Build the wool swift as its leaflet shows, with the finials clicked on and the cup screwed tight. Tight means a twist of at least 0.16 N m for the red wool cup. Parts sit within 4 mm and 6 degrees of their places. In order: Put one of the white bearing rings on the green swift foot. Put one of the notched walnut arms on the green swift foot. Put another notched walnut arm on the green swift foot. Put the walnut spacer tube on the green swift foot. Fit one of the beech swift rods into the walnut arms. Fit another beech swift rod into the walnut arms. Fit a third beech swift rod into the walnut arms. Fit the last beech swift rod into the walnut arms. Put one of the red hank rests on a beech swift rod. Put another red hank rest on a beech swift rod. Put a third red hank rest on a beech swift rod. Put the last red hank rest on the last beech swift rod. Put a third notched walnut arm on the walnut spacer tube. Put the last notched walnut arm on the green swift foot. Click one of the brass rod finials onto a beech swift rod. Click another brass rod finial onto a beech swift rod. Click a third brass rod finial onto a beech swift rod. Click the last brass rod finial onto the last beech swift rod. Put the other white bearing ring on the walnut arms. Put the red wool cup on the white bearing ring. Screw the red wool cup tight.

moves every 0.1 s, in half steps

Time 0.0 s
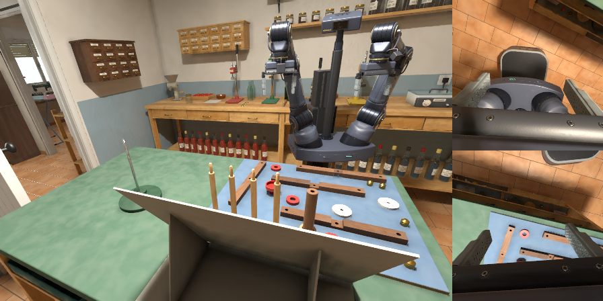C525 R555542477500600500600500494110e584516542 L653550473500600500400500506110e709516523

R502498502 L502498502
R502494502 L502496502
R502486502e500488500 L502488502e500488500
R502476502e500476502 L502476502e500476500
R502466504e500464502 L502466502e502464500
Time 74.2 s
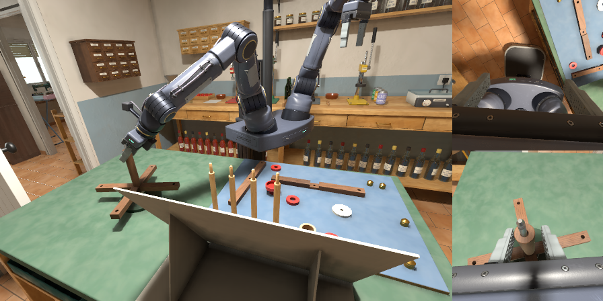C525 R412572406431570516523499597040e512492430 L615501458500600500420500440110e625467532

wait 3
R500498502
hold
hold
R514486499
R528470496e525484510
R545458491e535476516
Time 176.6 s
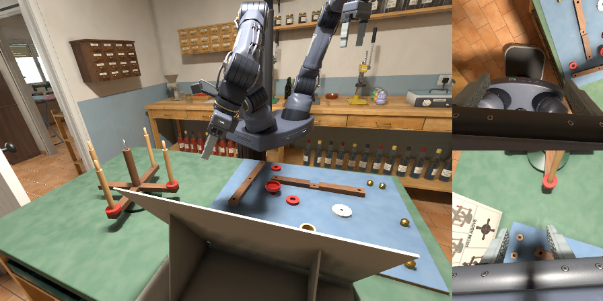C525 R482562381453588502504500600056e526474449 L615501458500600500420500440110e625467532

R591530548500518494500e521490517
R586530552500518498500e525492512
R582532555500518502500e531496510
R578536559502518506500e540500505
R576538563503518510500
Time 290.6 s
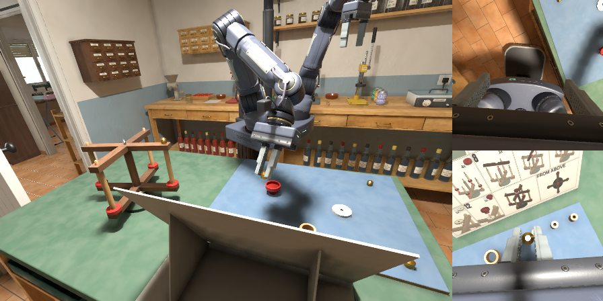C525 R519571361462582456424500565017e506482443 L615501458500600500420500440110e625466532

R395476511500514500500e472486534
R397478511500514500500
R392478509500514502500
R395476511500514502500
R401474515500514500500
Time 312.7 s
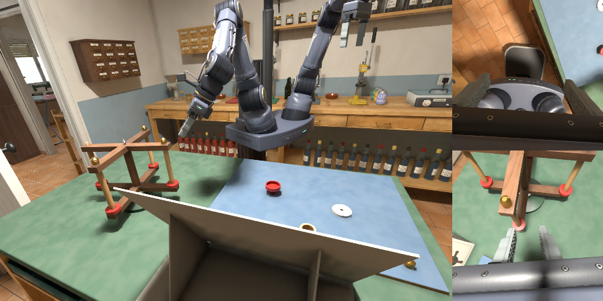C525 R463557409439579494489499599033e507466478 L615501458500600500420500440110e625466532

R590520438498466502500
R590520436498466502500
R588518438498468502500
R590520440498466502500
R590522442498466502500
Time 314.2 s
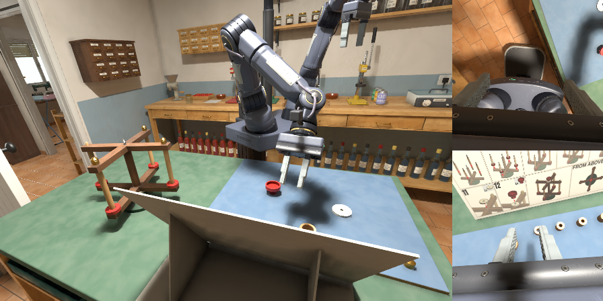C525 R536578359465575443414499552033e512486435 L615501458500600500420500440110e625466532

R593528450496468502500
R599528449496466500500
R597526447496466500500
R594528445496466500500
R593530450496466498500e533554460
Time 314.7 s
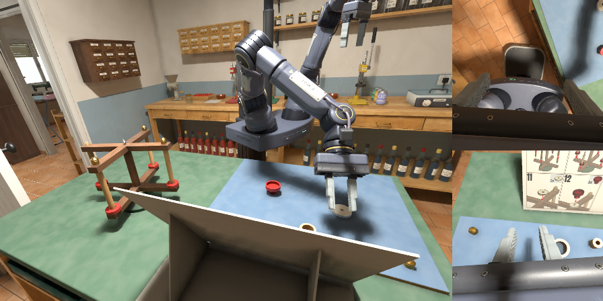C525 R565588342486572433402499520033e522499423 L615501458500600500420500440110e625466532

R593530454496468498500e533558462
R593530454496474498500
R591530454496478500500
R581532458498484500500
R568534465498490500500
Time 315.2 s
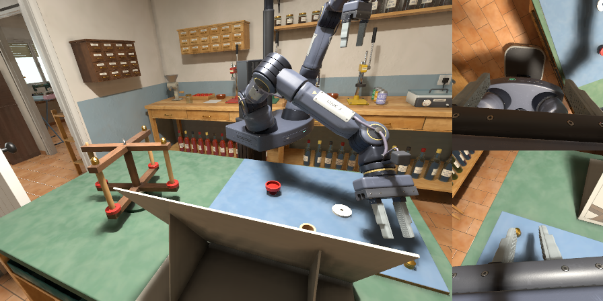C525 R589597329500571430400499499033e534515414 L615501458500600500420500440110e625466532

R546530475
R527524484
R507510491
hold
R498496502
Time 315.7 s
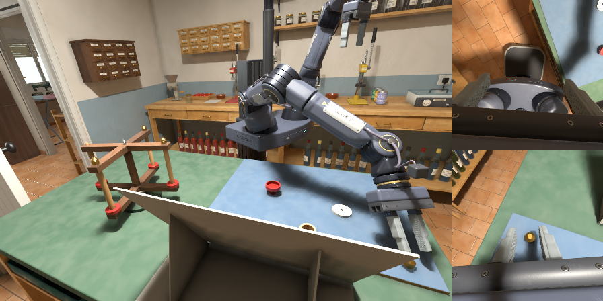C525 R594602326501571429400499498033e541523412 L615501458500600500420500440110e625466532

hold
R500498502
hold
R498506500
R496522496500500498500e498522494
R495534492e500530494
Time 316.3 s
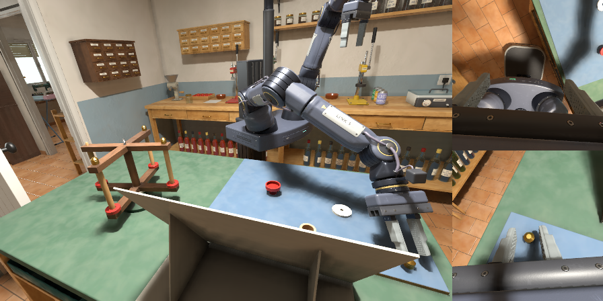C525 R594604325501571429400500498033e541525411 L615501458500600500420500440110e625466532

R497534492e506532494
R500522496
R500508500
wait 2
R500498504500500500467
hold
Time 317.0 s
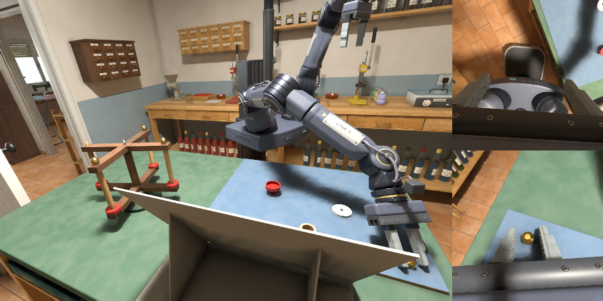C525 R594610323501571429400500498033e542529410 L615501458500600500420500440110e625466532

R500498502
hold
hold
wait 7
R498498504
hold
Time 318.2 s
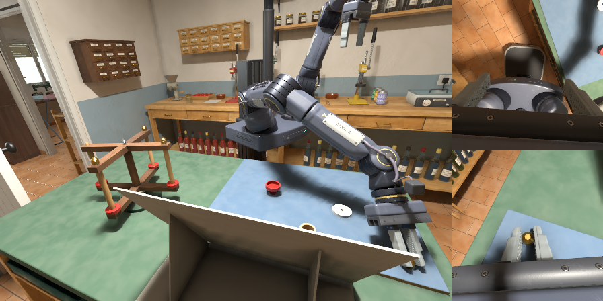C525 R594610323501571429400500498017e542529410 L615501458500600500420500440110e625466532

hold
hold
R498482502
R494468504
R479460511
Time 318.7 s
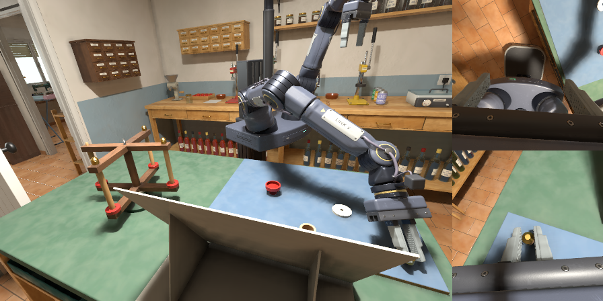C525 R592606324501571429400500498017e541527411 L615501458500600500420500440110e625466532

R457458521
R436454528500502500500
R420452536500506500500e437438520
R410452538500512500500e438440524
R408454536500516500500e446442530
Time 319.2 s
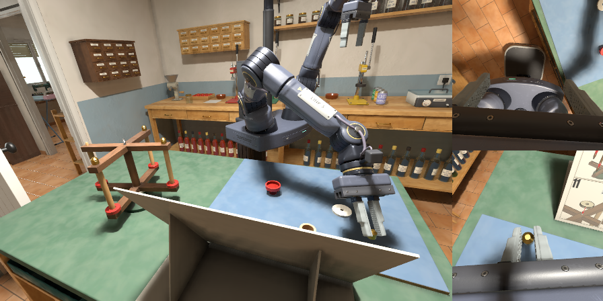C525 R572594332497570429400500504017e526510416 L615501458500600500420500440110e625466532

R406458539500520500500e452444533
R405462541500524502500e458450535
R405462541500528502500
R401462541502528500500
R403462541502528500500
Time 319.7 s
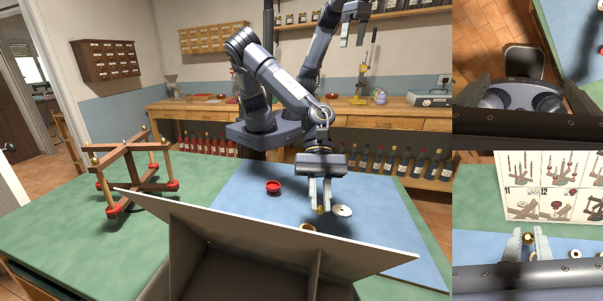C525 R549585342483571431403500525017e515496426 L615501458500600500420500440110e625466532

R403460541500530500500
R405462543500530500500
R405464543500528500500
R403464543500528502500e471468544
R401464543500528502500
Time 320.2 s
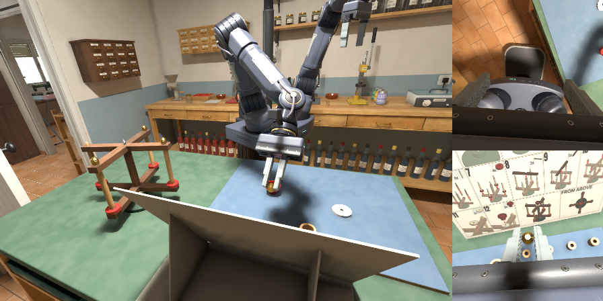C525 R519574354463570439414500552017e507484439 L615501458500600500420500440110e625466532

R401466543500528500500
R403468543502528500500
R401468541502528500500
R401468541500528500500
R401468541500528500500
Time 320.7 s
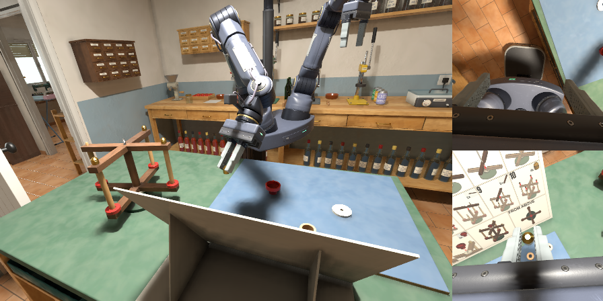C525 R492566365449571451431500572017e503477452 L615501458500600500420500440110e625466532

R401470541500528502500
R402470539500528502500
R402468539500528500500
R403470543500528500500
R403474547500528500500
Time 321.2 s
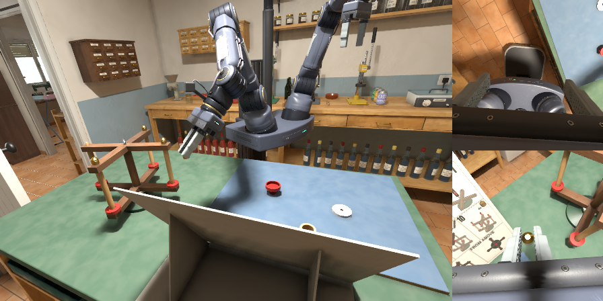C525 R465558376438571467452500588017e502473460 L615501458500600500420500440110e625466532

R401476545500528500500
R403476543500528502500
R401476543500528502500
R403476543500528500500
R401480545500528500500
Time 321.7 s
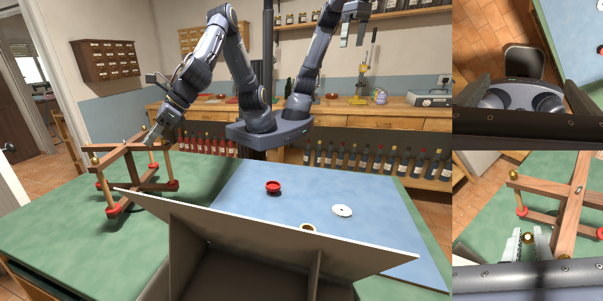C525 R440553386432571482475500597017e500473462 L615501458500600500420500440110e625466532

R399484545498528502500e477512492
R401484545498528502500
R399484547500528500500
R403486543500524500500
R405488543500520500500
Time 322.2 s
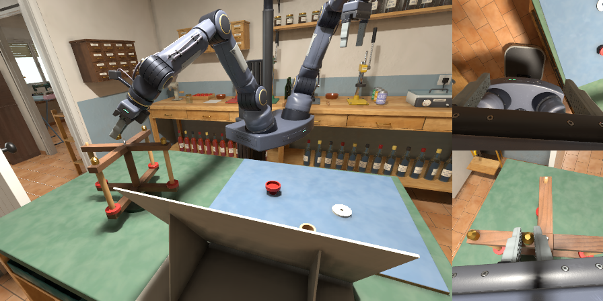C525 R410549398430571502502500600017e494477458 L615501458500600500420500440110e625466532

R409492540500516502500
R408498538500512502500
R412504536
R422508533500504500500
R444514524
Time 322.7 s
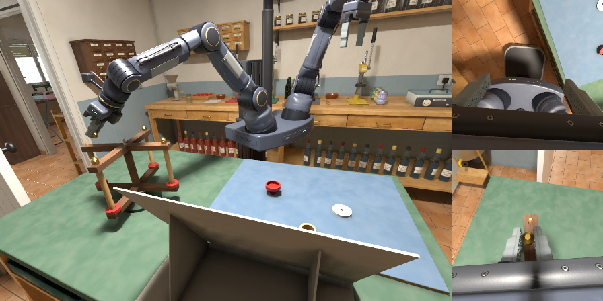C525 R387551408430571508511499599017e484485455 L615501458500600500420500440110e625466532

R469518514
R487512509
hold
hold
R502498502
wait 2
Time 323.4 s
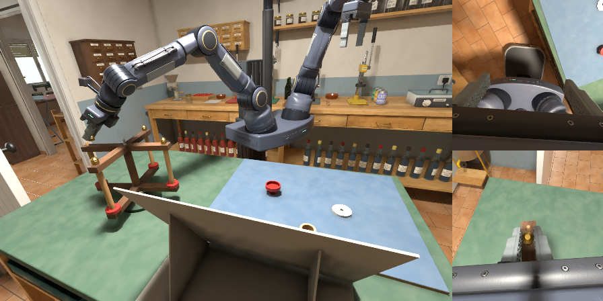C525 R384553408430571508511499599017e482488454 L615501458500600500420500440110e625466532

hold
R502498502
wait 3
R498498504
R494500504498500500500
R490500505
R486500505
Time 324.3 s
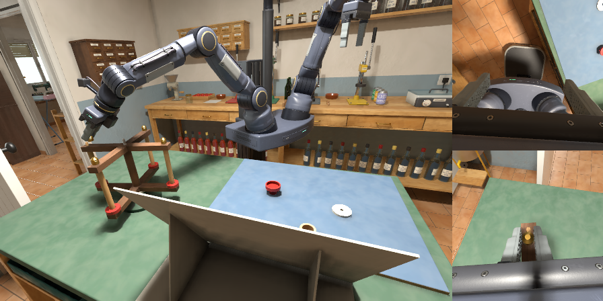C525 R383553409430571507511500599017e481488454 L615501458500600500420500440110e625466532

R486498505
R488500505
R490500505500498502500
R490500505
R490500505
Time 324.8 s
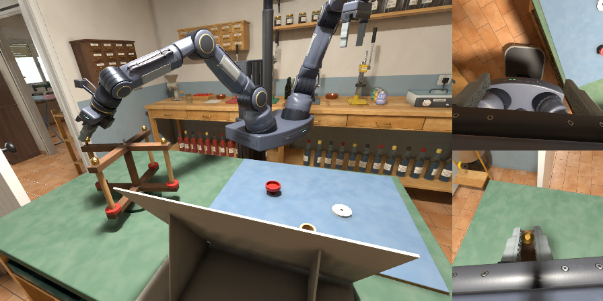C525 R380554409429570507510500600017e479490453 L615501458500600500420500440110e625466532

R490500505
R492502505
R494504502
R498508502
R500508504
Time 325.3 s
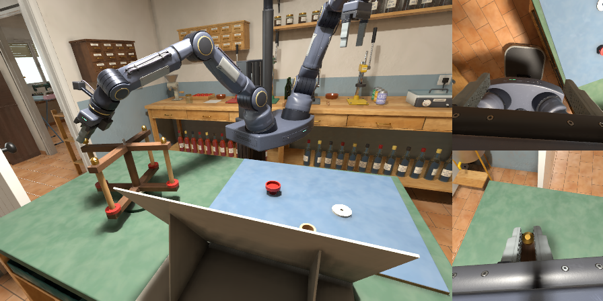C525 R378555409429570507510500600017e478492453 L615501458500600500420500440110e625466532

R500512504
R498512504
R500510504
R500510504
R498514504
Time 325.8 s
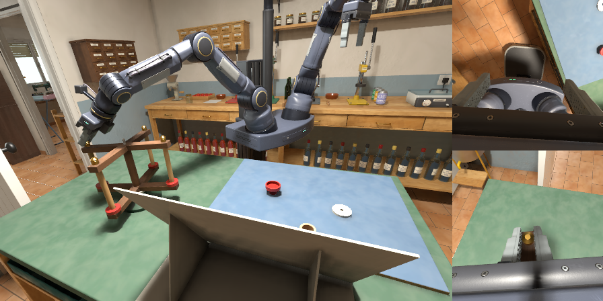C525 R378558409429570507510500600017e478492453 L616501458500600500420500440110e625466532

R498496504
hold
hold
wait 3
R498498504
R498498506500500500515
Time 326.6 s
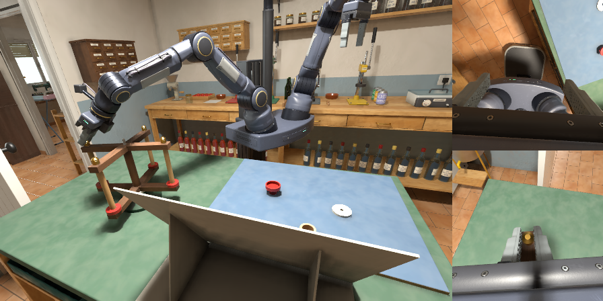C525 R378557409429571507510500600017e478492453 L615501458500600500420500440110e625466532

R498498506500500500514
hold
hold
hold
hold
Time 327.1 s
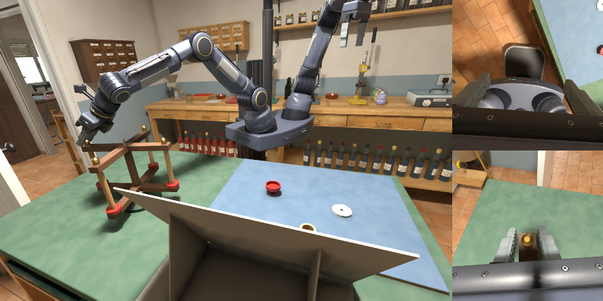C525 R378558410430571507510500600031e477492453 L615501458500600500420500440110e625466532

R504494502
R514484501
R530472500
R552462498
R572458493
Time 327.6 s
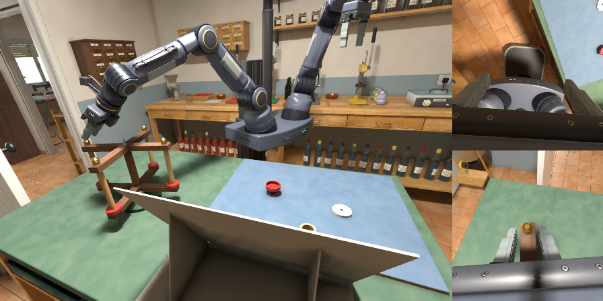C525 R386551409429570507510500600031e482487454 L615501458500600500420500440110e625466532

R590466490500500498500
R601478485500500496535
R603488485500500496500
R609494482500498496500
R609502482500498496500
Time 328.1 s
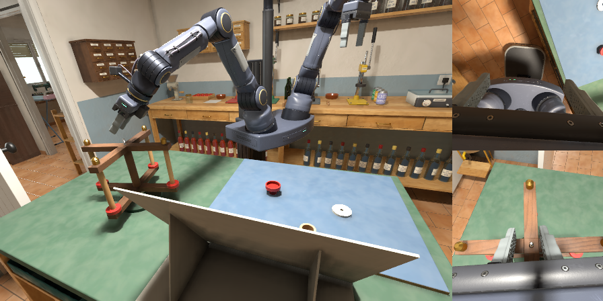C525 R411547404431572506508500600034e495476460 L615501458500600500420501440110e625466532

R605508483500498494500
R603510483500498494500
R603510485500498494500
R607512485500498494500
R607514485500498494500
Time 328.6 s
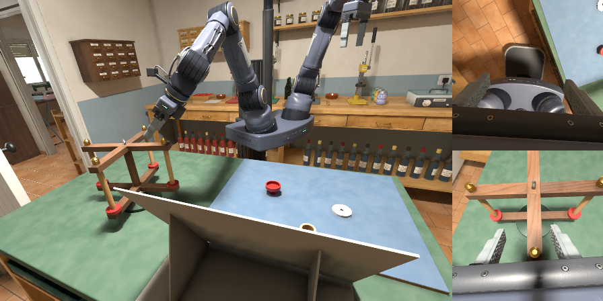C525 R441550399434575504506501600066e501472464 L615501458500600500420501440110e625466532

R603516483500498496500
R603518483502498496500
R605520481502496494500
R605522481500496494500
R603524483500498494500
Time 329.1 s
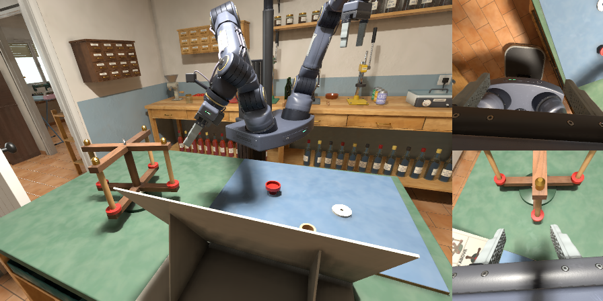C525 R472556393438578502503500600066e503472461 L615501458500600500420500440110e625466532

R603526483500498494500e500516466
R603528483500498494500
R607530481
R607530479500498496500
R603530481500496494500
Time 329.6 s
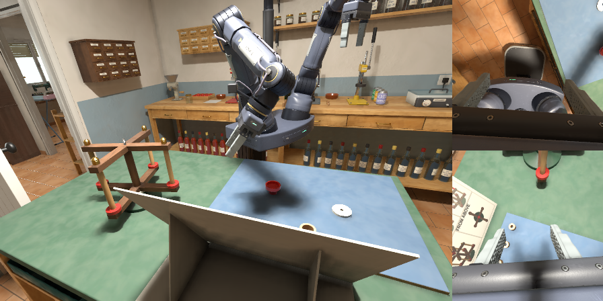C525 R498564387441580501501500600066e505478449 L615501458500600500420500440110e625466532

R601532485500496494500
R599532485500498494500
R601532483500498494500
R603532483500498496500
R601534485500496496500
